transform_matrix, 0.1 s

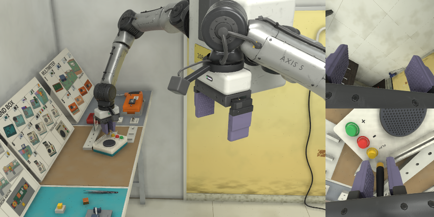R 295 -475 67, 0 0 -100, 98 20 0, 24. L 367 441 531, 0 0 -100, 0 -100 0, 94. Base. Camera 737 947 847, -40 -81 -42, -89 46 -2
right matrix: -0.199 0.980 -0.005 0.295 0.980 0.199 -0.001 -0.475 0.000 -0.005 -1.000 0.067; gripper: 0.024
left matrix: 1.000 0.000 -0.001 0.367 0.000 -1.000 0.000 0.441 -0.001 0.000 -1.000 0.531; gripper: 0.094
base: 0.000 0.000 0.000

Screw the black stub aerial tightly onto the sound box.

right matrix: -0.296 0.955 -0.004 0.296 0.955 0.296 -0.002 -0.482 -0.001 -0.005 -1.000 0.067
